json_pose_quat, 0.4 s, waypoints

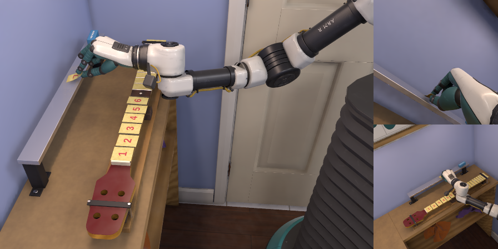R 639 -526 107, 65 -45 -62, 51 -35 79, 0, tips 15 39 125, 17 51 126, 6 44 69, -10 40 62, -21 39 56. Base. Camera 800 279 617, -37 -65 -66, -87 50 0
{"arm": {"position": [0.639, -0.526, 0.107], "rotation": [0.388, 0.795, 0.419, 0.204], "gripper": 0.000, "thumb": [0.015, 0.039, 0.125], "index": [0.017, 0.051, 0.126], "middle": [0.006, 0.044, 0.069], "ring": [-0.010, 0.040, 0.062], "little": [-0.021, 0.039, 0.056]}, "base": [0.000, 0.000, 0.000]}

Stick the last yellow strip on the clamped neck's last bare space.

{"arm": {"position": [0.642, -0.527, 0.128], "thumb": [0.016, 0.044, 0.123], "index": [0.018, 0.047, 0.124], "ring": [-0.010, 0.041, 0.060], "little": [-0.021, 0.040, 0.056]}}
